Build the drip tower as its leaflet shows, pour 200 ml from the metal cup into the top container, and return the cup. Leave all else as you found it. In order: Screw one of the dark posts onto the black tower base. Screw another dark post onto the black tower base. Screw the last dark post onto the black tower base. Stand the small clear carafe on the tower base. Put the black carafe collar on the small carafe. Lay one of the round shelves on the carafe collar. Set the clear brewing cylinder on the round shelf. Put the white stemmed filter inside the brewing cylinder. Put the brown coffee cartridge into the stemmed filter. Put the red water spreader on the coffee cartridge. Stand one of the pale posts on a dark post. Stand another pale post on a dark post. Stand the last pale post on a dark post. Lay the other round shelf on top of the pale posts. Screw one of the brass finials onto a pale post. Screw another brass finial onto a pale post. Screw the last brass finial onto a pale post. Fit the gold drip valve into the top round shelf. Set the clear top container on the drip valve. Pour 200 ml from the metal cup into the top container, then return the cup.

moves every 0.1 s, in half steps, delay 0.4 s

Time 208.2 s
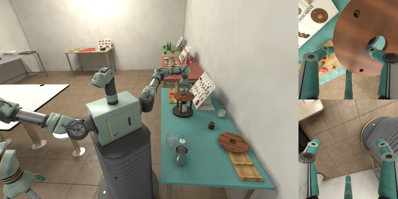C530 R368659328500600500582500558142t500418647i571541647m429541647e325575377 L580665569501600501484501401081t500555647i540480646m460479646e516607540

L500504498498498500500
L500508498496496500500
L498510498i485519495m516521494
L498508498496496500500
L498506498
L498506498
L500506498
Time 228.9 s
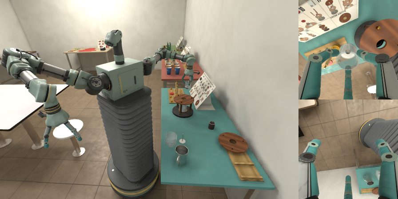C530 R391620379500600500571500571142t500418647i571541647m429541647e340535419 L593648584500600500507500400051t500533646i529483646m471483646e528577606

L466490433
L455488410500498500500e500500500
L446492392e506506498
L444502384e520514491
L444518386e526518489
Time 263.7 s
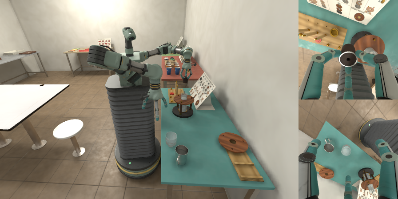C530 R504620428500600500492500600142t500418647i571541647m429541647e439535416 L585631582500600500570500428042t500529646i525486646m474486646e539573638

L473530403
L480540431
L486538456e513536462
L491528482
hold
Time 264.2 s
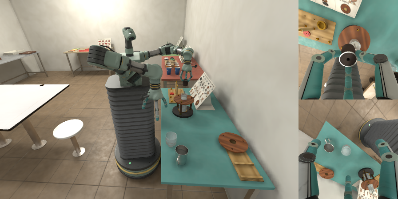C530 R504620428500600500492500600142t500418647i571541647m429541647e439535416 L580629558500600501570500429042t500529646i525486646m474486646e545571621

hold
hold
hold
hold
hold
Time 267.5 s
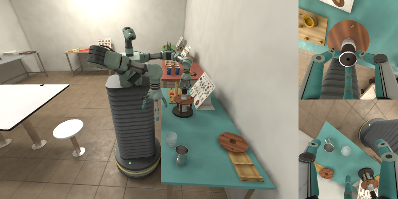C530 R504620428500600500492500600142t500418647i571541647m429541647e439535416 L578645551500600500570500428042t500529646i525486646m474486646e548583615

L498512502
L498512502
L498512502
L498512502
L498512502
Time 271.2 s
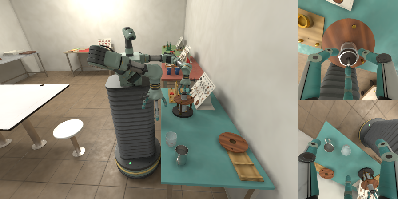C530 R504620428500600500492500600142t500418647i571541647m429541647e439535416 L578657551500600500570500429057t500537647i531482647m469482646e548591614

L498480502
L498460502
L496438512500510500500
L493430526502520500500t500504500i503498500m497498500
L488430558500532500500m496498500
L481440589500538500500
L472454615500544500500
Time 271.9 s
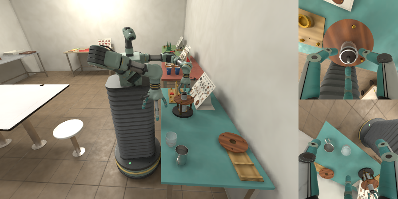C530 R504620428500600500492500600142t500418647i571541647m429541647e439535416 L578654551500600500570500428061t500538647i534481647m467481646e548589614

L465468629500546500500
L457478634500548500500
L451488634500550502500
L445494632500550502500
L443500630502550502500
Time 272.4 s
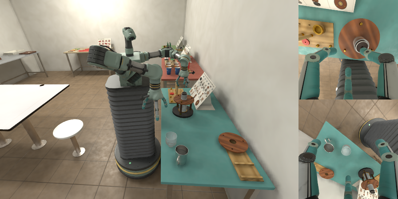C530 R504620428500600500492500600142t500418647i571541647m429541647e439535416 L575643563500600500553500415068t500542647i536480647m463479646e544579627

L441510630500548500500
L441518628500548500500
L443532628500548500500
L448544624502550502500
L458560620502550502500
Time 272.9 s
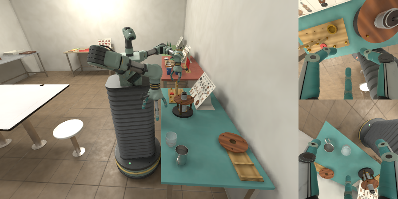C530 R504620428500600500492500600142t500418647i571541647m429541647e439535416 L566640591500600500520500402068t500542647i536479647m463479646e531574652

L470574611500550500500
L484590603500550500500
L497604592500550500500
L511614580502550500500
L518618569500550500500
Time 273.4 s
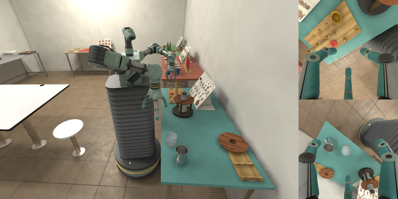C530 R504620428500600500492500600142t500418647i571541647m429541647e439535416 L554647617500600500484500401068t500542647i536479647m463479646e511577671

L526622559500550500500
L528624553500548500500
L532622545500548498500
L531616539500544498500
L525598527500532498500
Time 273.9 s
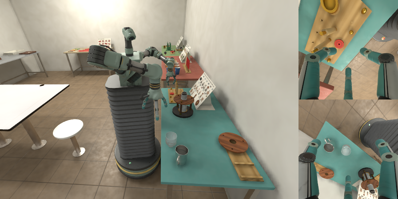C530 R504620428500600500492500600142t500418647i571541647m429541647e440535416 L554669636500600500450500413068t500542647i536479647m463479646e503586677

L519574517502518498500
L508542510
hold
hold
hold
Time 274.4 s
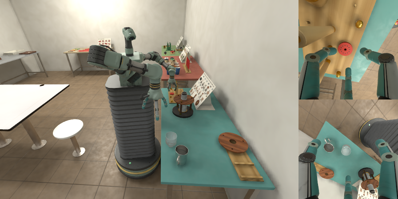C530 R504620428500600500492500600142t500418647i571541647m429541647e440535416 L561695645499600500425499434068t500542647i536479647m463479646e508598672

L498498500
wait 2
L500498498
hold
L500498498
hold
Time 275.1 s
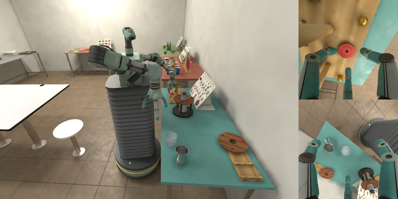C530 R504620428500600500492500600142t500418647i571541647m429541647e439535416 L562700646500600501423501436068t500542647i536479647m463479646e510601671

hold
L498510498m501500500
L498522498
L498532498
L498534500
L498530500
L498524500
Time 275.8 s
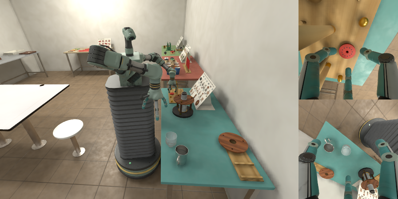C530 R504620428500600500492500600142t500418647i571541647m429541647e440535416 L562701646500600501423501436068t500542647i536479647m463479646e510601670

L498514500
hold
hold
hold
Lt500496500i496502500m503502500
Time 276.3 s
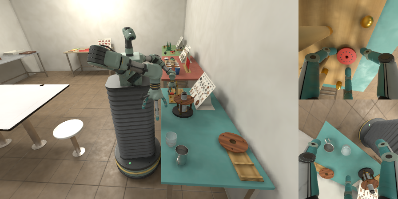C530 R504620428500600500492500600142t500418647i571541647m429541647e440535416 L562708646500600501423500436068t500542647i536479647m464479646e511605668

Lt500488500i490506500m510506500
hold
Lt500499500i497502500m501501500
Lt500495499i492505498m506503499
L494502502500500502500t500493498i488507497m510505497
Lt500490497i486508496m512507496
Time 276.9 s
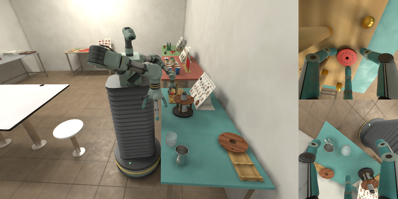C530 R504620428500600500492500600142t500418647i571541647m429541647e440535416 L563708646501600500423501436063t500539647i534480647m466480646e511606668

Li489506496
hold
hold
L496484502
L494466500500500500500
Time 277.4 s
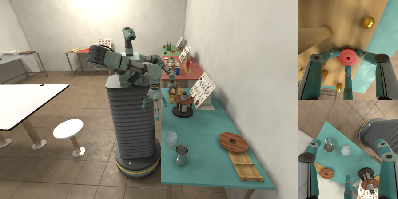C530 R504620428500600500492500600142t500418647i571541647m429541647e440535416 L562708645500600500423500436048t500532646i528484646m472484646e511606668

L484442493
L467428479
L451414464
L442404450
L442398438
L447396430
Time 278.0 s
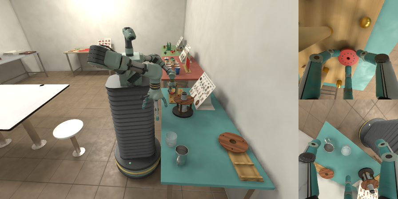C530 R504620428500600500492500600142t500418647i571541647m429541647e440535416 L562704645500600500423500436047t500531646i528484646m473484646e510603670

L459398421
L471398417
L487400412
L501402408
L515408405
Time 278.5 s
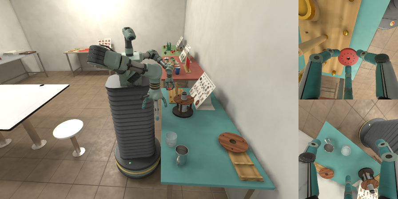C530 R504620428500600500492500600142t500418647i571541647m429541647e440535416 L551685635501600500423501436047t500531646i528484646m473484646e504593675

L525412401
L535418401
L542420400
L548426400
L552430398
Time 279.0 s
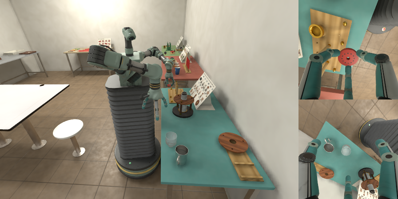C530 R504620428500600500492500600142t500418647i571541647m429541647e440535416 L549667619501600500423501436047t500531646i528484646m473484646e511584672

L554436396
L556442394
L556452390i488505497m510505497
L556460388
L552474384
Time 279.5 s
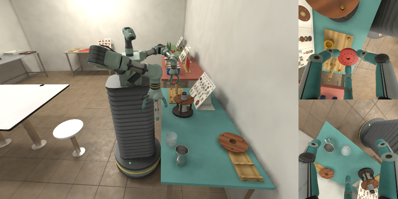C530 R504620428500600500492500600142t500418647i571541647m429541647e440535416 L558649596500600500423500436047t500531646i528484646m473484646e527576657

L548488382
L540508383
L530526393
L519538419
L508540450
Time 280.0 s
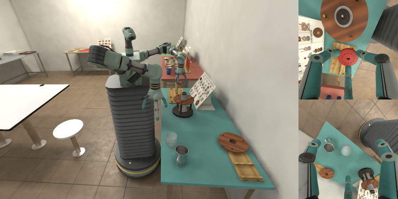C530 R504620428500600500492500600142t500418647i571541647m429541647e439535416 L570640575500600500423500436047t500531646i528484646m472484646e540570635

L503528478
hold
L498502500
hold
hold
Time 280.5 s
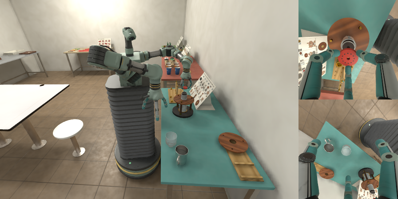C530 R504620427500600500492500600142t500418647i571541647m429541647e439535416 L577643552500600501423500436047t500531646i528484646m472484646e547574614

hold
hold
hold
L496496504
hold
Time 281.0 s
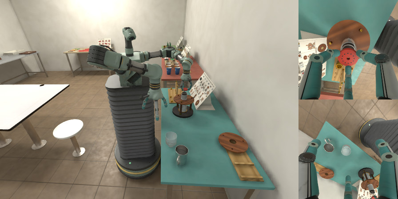C530 R504620428500600500492500600142t500418647i571541647m429541647e439535416 L578646550500600500423500436047t500531646i528484646m472484646e548575613

Lt500493498i489506496m511505496
hold
L498498502
hold
hold
L498500502
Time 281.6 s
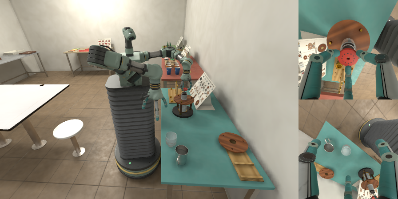C530 R504620428500600500492500600142t500418647i571541647m429541647e439535416 L578646551500600500423500436047t500531646i528484646m472484646e548575614

L498504502
L498508502
L498512502
L498510502
L498510502
L498508502
L498508502
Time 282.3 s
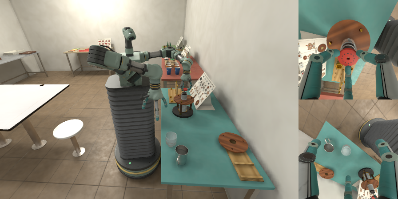C530 R504620428500600500492500600142t500418647i571541647m429541647e439535416 L578647551500600500423500436047t500531646i528484646m473484646e548576614

L498508502
L498508502
L496510502
L496512502
L496512502
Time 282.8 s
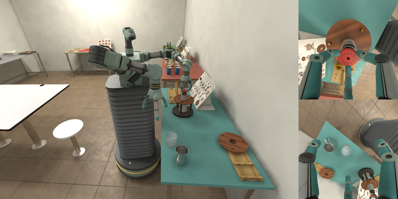C530 R504620428500600500492500600142t500418647i571541647m429541647e439535416 L578650551500600500423500436047t500531646i528484646m473484646e548578613

L498512502
L498510502
L498510502
L498508502
L498508502
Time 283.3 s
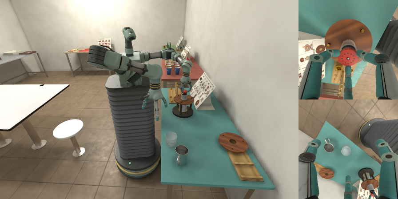C530 R504620428500600500492500600142t500418647i571541647m429541647e439535416 L578652551500600500423500436047t500531646i528484646m473484646e548579613

hold
L498504502
L498498502
hold
hold
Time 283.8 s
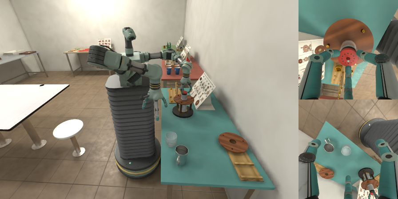C530 R504620428500600500492500600142t500418647i571541647m429541647e439535416 L578655551500600500423500436047t500531646i528484646m473484646e548581613

hold
hold
hold
Lt500496499i494503498m506502498
Lt500499500i499500500m501500500
Lt500501500i501499500m499499500
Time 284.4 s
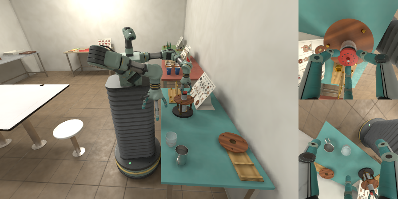C530 R504620428500600500492500600142t500418647i571541647m429541647e439535416 L578655551500600500423500436047t500531646i528484646m473484646e548581613

Lt500503500i502499500m498499500
L498498502t500504500i503498500m497498500
Lt500507500i505497500m495497500
hold
Li504498500
Lm498499500
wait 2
Lm499500501
